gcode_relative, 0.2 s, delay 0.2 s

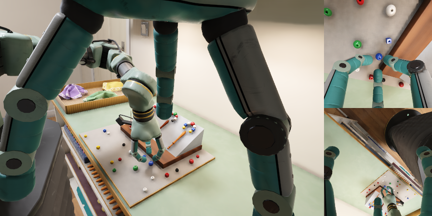R 330 -171 360, 0 0 -100, -57 82 0, 142, tips 0 -82 147, 71 41 147, -71 41 147. L 430 202 55, 16 7 -99, 19 98 10, 23, tips 0 20 147, 17 -10 147, -17 -10 147. Base. Camera 299 -282 448, 29 87 -41, 95 -29 7

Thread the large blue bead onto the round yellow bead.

T2 G91 G1 X0.3 Y0.1 Z-2.6 A0.0 B0.0 C0.0 S23.8
